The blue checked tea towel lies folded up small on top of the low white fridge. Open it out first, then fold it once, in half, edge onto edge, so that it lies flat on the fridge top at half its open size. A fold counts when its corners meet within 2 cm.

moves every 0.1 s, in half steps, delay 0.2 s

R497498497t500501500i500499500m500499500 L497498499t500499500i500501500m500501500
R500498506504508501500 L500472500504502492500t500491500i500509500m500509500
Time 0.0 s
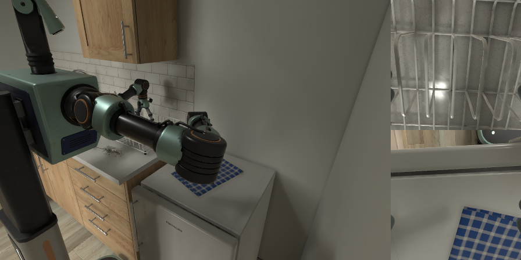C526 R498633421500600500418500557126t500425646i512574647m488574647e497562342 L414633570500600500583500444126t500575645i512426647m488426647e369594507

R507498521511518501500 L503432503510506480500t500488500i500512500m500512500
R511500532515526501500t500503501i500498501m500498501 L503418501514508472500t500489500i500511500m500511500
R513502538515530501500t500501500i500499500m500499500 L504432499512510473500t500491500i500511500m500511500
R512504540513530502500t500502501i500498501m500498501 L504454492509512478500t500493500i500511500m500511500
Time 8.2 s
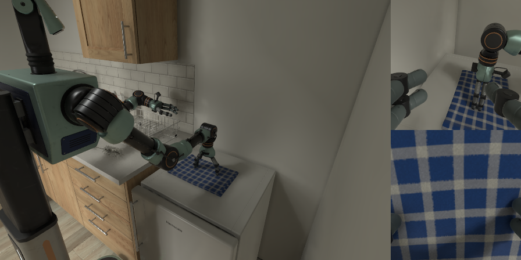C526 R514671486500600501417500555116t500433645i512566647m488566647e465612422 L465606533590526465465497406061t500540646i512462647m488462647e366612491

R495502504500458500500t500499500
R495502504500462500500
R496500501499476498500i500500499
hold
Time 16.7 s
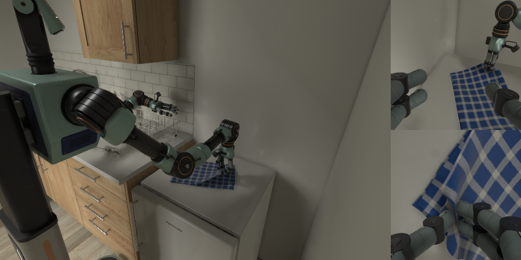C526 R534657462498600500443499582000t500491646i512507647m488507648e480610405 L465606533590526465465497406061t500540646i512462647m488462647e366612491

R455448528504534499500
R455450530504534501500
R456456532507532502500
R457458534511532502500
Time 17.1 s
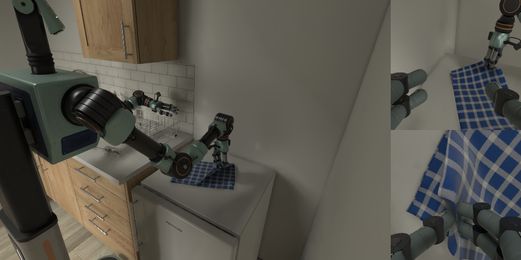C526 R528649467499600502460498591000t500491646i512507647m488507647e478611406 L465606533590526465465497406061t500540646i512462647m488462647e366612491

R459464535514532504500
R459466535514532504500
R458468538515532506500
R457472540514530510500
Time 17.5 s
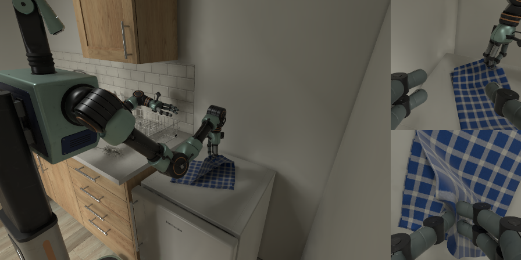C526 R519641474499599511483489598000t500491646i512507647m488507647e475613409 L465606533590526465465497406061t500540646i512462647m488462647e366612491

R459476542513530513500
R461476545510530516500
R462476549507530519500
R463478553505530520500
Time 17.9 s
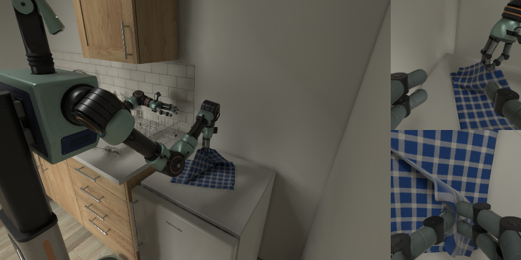C526 R511636484496598521506480598000t500491646i512507647m488507647e471614413 L465606533590526465465497406061t500540646i512462647m488462647e366612491

R462480555501528521500
R463480557496528520500
R463482557494528519500
R463484553491524518500
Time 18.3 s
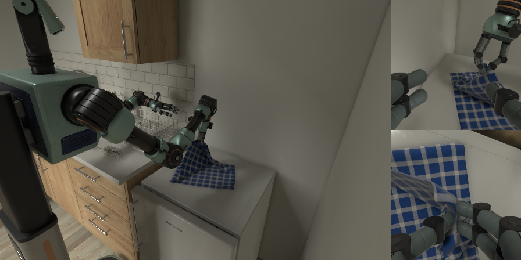C526 R504632494487596524527480594000t500491646i512507647m488507647e469610422 L465606533590526465465497406061t500540646i512462647m488462647e366612491

R476488534493516511500
hold
hold
hold
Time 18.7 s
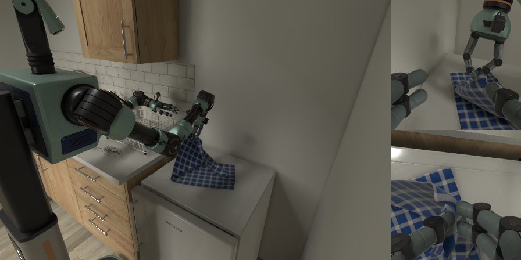C526 R497629505480596522545490589000t500491646i512507647m488507647e466604432 L465606533590526465465497406061t500540646i512462647m488462647e366612491

hold
hold
R499498498
hold
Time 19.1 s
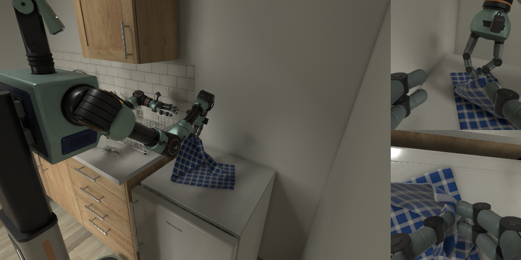C526 R497629505480595522545489588000t500491646i512507647m488507647e466604432 L465606533590526465465497406061t500540646i512462647m488462647e366612491

hold
hold
L516526471500510506500t500501500i500498500m500498500
L534556444503520514500t500503500i500497500m500497500
R499500498 L543566434504526518500
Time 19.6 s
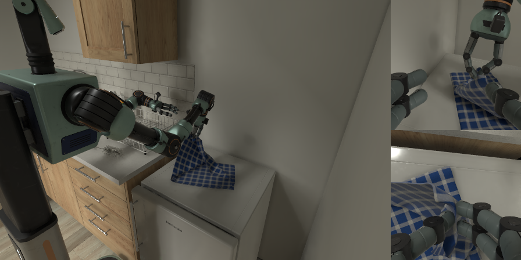C526 R497629505480595522545489589000t500491646i512507647m488507647e466604432 L465607533590527465464497407061t500540646i512462647m488462647e366612491

L542562439504526518500t500503500i500497500m500497500
L542552443505524515500
L542544450507520514500
L541536454506516511500
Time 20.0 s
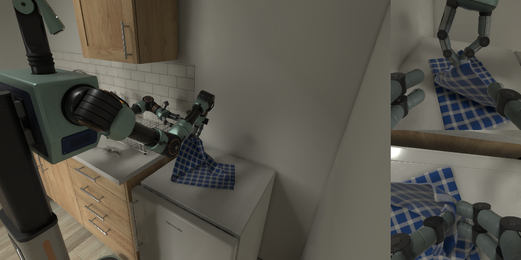C526 R498629505480595522545489588000t500491646i512507647m488507647e466604432 L474621519578538450449493414066t500543646i512459647m488459647e374608488

L541534458505512509500
L534538465504508507500
L530542471502504506500
L530538471503500503500
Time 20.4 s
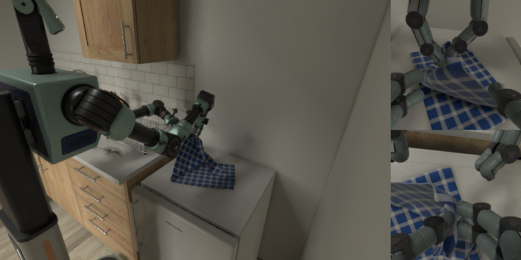C526 R497629505480595522545489588000t500491646i512507647m488507647e466604432 L483630510569545443440493421068t500543646i512458647m488458647e383600488

L530526471505498502500
L517514477505500502500
L505502490503500501500
hold
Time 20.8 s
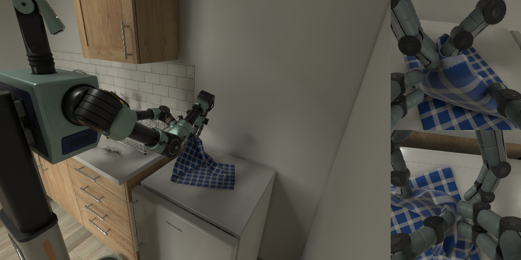C526 R497629505480595522545489589000t500491646i512507647m488507647e466604432 L490637504567548444439493421068t500543646i512458647m488458647e388593489

hold
hold
hold
L494494496
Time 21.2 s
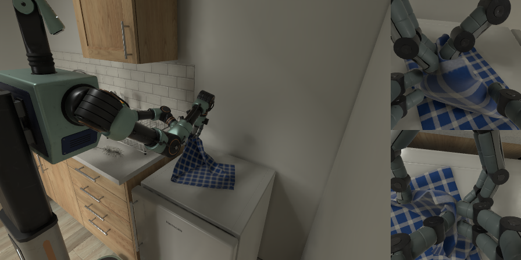C526 R497629505480595522545489589000t500491646i512507647m488507647e466604432 L490638504567549444439493421068t500543646i512458647m488458647e389592489

L492494496
hold
hold
hold
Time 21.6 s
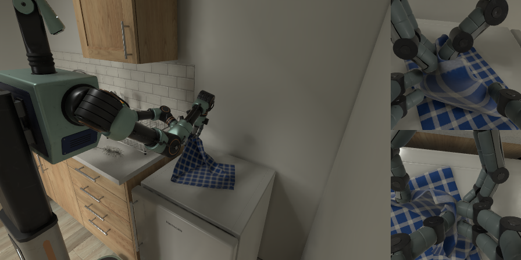C526 R497629505480595522545489589000t500491646i512507647m488507647e466604432 L490637504567549444439493421068t500543646i512458647m488458647e389593488

hold
L494496496490492508500t500502500i500498500m500498500
L494496496487490511500t500507500i500493500m500493500
Li500493500m500493500
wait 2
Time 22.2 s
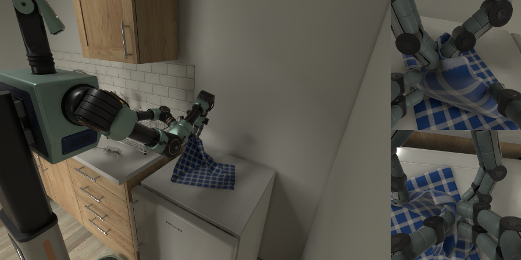C526 R497629505480595522545489589000t500491646i512507647m488507647e466604432 L490638504567549444443486419072t500545646i512456647m488456647e388594488

hold
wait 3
R491494503 L498496501t500498500i500502500m500502500
R486492507 L501496504t500494500i500505500m500505500
R487492506 L503496508
